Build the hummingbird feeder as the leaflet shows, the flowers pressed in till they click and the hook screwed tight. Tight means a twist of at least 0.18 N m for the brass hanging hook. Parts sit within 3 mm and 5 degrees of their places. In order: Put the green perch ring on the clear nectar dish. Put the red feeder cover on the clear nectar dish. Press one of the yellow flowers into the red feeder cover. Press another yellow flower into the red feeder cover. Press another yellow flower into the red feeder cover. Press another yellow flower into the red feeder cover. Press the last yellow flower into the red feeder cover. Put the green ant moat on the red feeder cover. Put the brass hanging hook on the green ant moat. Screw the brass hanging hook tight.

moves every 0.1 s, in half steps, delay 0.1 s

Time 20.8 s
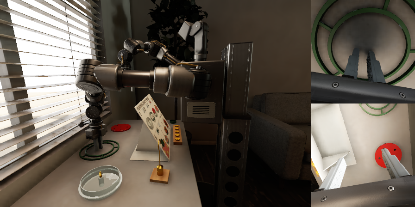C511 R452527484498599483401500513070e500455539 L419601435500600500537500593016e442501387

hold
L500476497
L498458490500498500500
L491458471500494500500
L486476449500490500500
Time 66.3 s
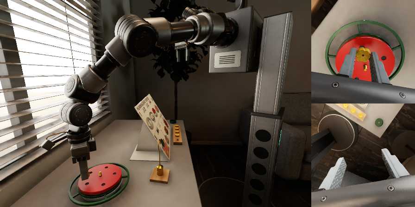C511 R548482516500600500439500579070e595397556 L437586360500600500456500590027e486474371

L500528500
L500522500
L502520500
hold
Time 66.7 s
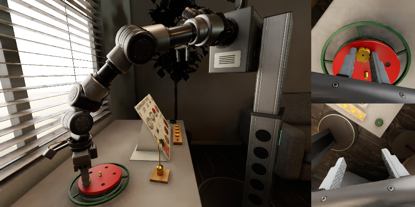C511 R548482516500600500439500579070e595397556 L437591360500600500456500590027e485478373

hold
L500502500
L502494500
hold
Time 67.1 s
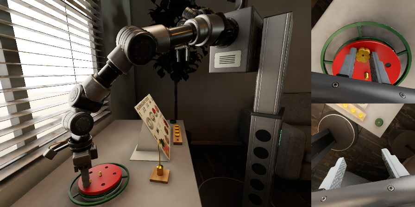C511 R548482516500600500439500579070e595397556 L437591360500600500456500590027e485478373

L502494500
hold
hold
hold
